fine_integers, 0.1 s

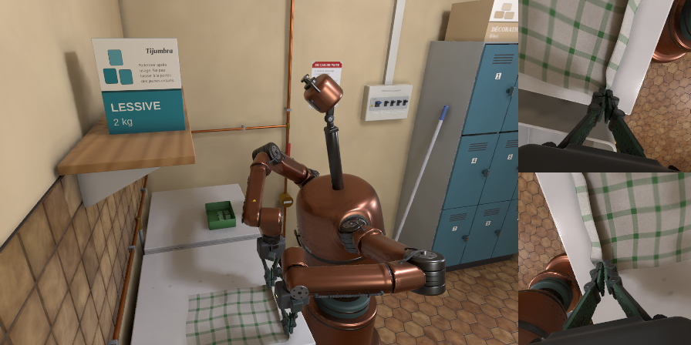R 468 255 43, 2 7 -100, 100 0 2, 2. L 468 464 40, 2 -7 -100, -100 0 -2, 2. Camera 734 1153 890, -22 -89 -39, -97 24 0
46759,25541,4262,-22008,-21959,-957,217,46750,46384,3966,21913,-21987,936,158

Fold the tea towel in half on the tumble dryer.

46633,25572,2726,-22005,-21960,-948,0,46733,46397,2372,21934,-21996,876,0
